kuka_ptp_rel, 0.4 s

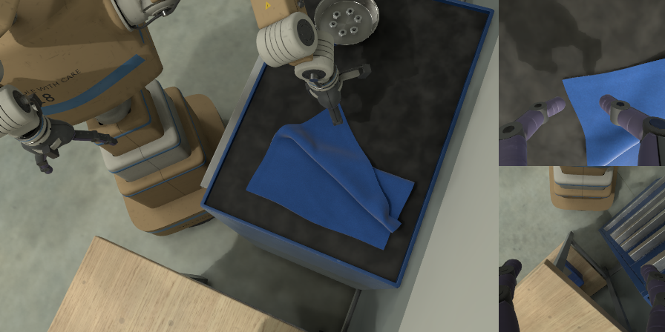R joints 141 -10 -92 84 -84 49 96, 284 4 1120, 0 0 -100, 0 100 0, 126, tips 0 -74 146, 0 74 147. L joints -26 134 18 92 -72 27 -75, 369 539 1026, 3 17 -98, 98 -18 0, 37, tips 0 27 146, 0 -26 146. Torso joints 471. Camera 715 350 1947, -30 -3 -95, 37 92 -15

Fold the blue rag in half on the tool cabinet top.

R: PTP_REL {A1 -0.01, A2 0.06, A3 0.04, A4 0.08, A5 0.00, A6 -0.03, A7 0.04}
L: PTP_REL {A1 -4.46, A2 -1.63, A3 0.33, A4 0.47, A5 2.97, A6 -3.11, A7 4.72}
L: GRIP(36.9)
